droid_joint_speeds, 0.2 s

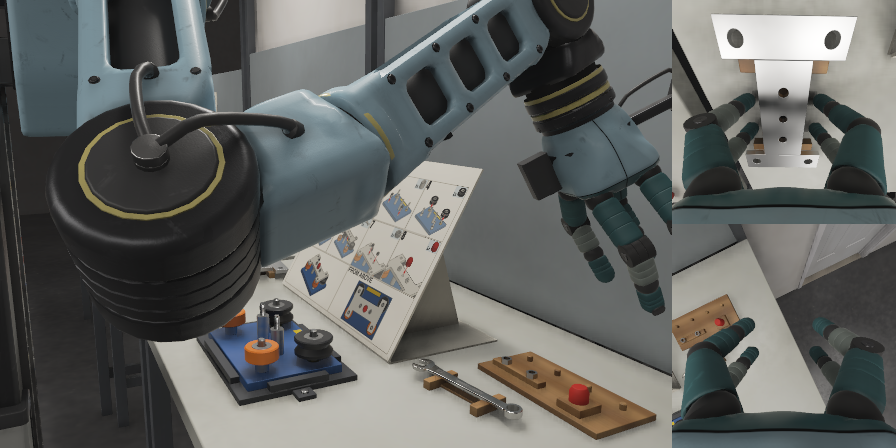R joints -19 45 26 133 -142 95 -54, 403 -425 225, 42 -20 -88, -42 -91 0, 59, tips 19 -38 131, 19 38 131, -19 38 131, -19 -38 131. L joints -20 67 -6 98 -117 67 -86, 335 464 19, 0 0 -100, -11 -99 0, 59, tips 19 38 131, 19 -37 131, -19 -38 131, -19 38 131. Torso joints 842. Base. Camera -11 -735 353, 42 89 -19, 90 -43 0

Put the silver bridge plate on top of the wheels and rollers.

[0.00, 0.00, 0.00, 0.00, 0.00, 0.00, 0.00, 0.47, 0.000, 0.000, 0.000, 0.000, 0.000, 0.000, 0.000, 0.000, 0.000, 0.000, 0.000, 0.000, 0.00, 0.00, 0.00, 0.00, 0.00, 0.00, 0.00, 0.56, 0.000, -0.026, 0.000, 0.000, 0.027, 0.000, 0.000, 0.027, 0.000, 0.000, -0.027, 0.000, 0.000, 0.000, 0.000, 0.00]
